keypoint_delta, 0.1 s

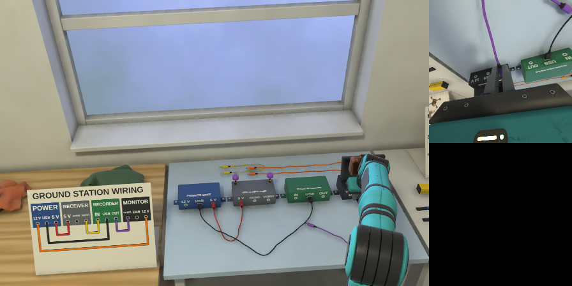R 491 1140 1188, 1 92 39, -100 0 2, 9. Camera 1253, -2 59 81, 100 3 0

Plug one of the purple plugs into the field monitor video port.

R515553529485499503504499500
